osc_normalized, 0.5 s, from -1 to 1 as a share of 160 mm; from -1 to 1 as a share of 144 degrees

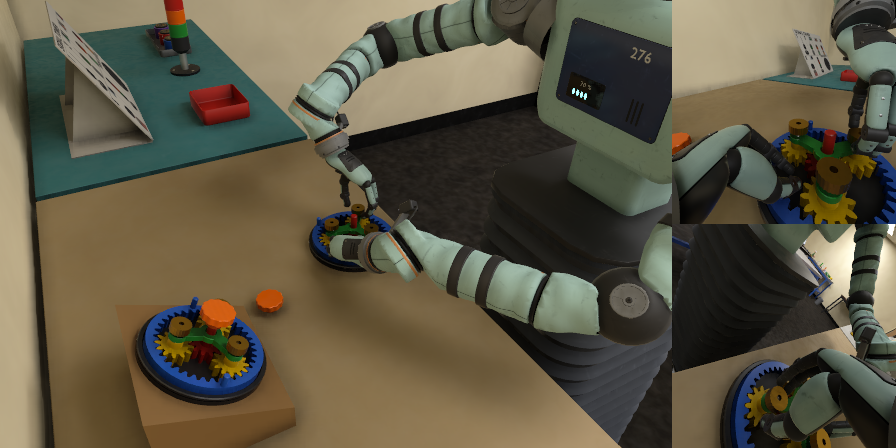R 370 -231 54, 0 0 -100, -38 93 0, 35, tips 12 16 104, 18 64 106, 4 63 105. L 423 -159 17, -38 -58 -72, -83 56 -1, 0, tips 13 -31 104, 13 -49 106, 5 -36 63. Base. Camera 765 489 620, -35 -72 -60, -90 44 0

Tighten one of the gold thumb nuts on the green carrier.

[-0.016, 0.008, -0.009, 0.001, 0.004, 0.200, 0.70, 0.009, 0.073, 0.000, -0.001, -0.084, 0.000, 0.000, -0.080, 0.000, 0.004, 0.002, 0.007, 0.000, 0.000, 0.000, 0.63, 0.000, 0.000, 0.000, 0.000, 0.008, -0.010, 0.000, 0.000, 0.000, 0.000, 0.000, 0.000]
